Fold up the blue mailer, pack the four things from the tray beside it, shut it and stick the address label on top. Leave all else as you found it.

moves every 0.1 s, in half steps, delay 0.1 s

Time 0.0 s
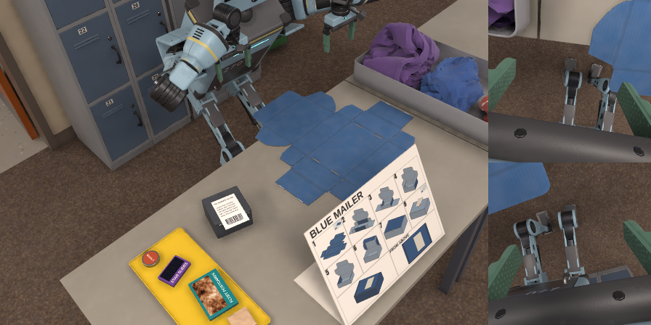C546 R470747603500600500420500440110e419729557 L565747634500600500419500441110e599728693

hold
R500496500 L500494500
R500484500e500484502 L500482502e498482502
R498468502e495468506 L498468502e495466506
R498456502e495458508 L498456500e494458503
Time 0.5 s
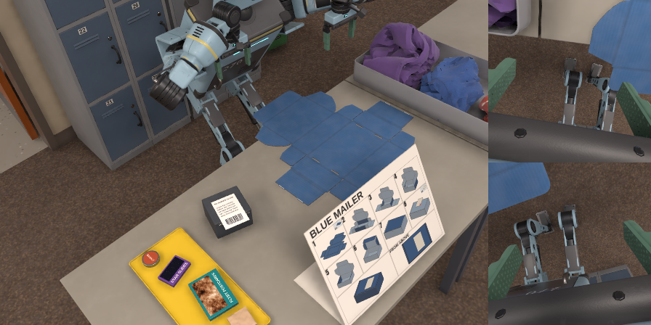C546 R470744603500600500420500440110e419728557 L565744634500600500419499441110e598727694

R500448500e497452508 L500448500e492454501
R500450500e497452508 L500448500498500500500e494454503
R500456500e495456508 L500456500e494456503
R500462500498500500500e495462506 L500464500e496462504
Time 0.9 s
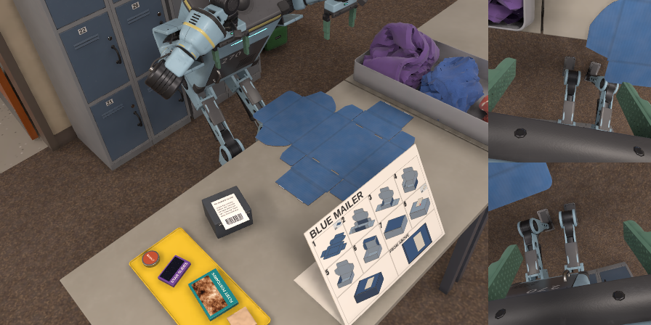C546 R470734603500600500420500440110e418718559 L564733634500600499419499441110e597717694

R500462500e495462506 L500464500e496464502
R502464500e495464506 L500464500e496462502
R500466500e496466504 L500466500e496464502
R500464500e494464503 L502464500e496462502
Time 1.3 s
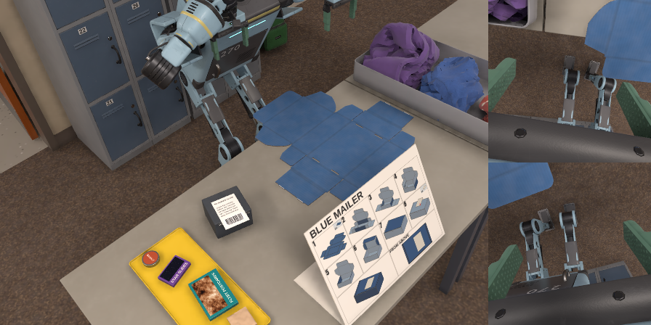C546 R470725603500600499420500440110e417709560 L564725634500600499419499441110e596708695

R500468498502500500500e492464503 L502468498e496462502
R500482498e492476501 L500484498502500500500e498474502
hold
hold
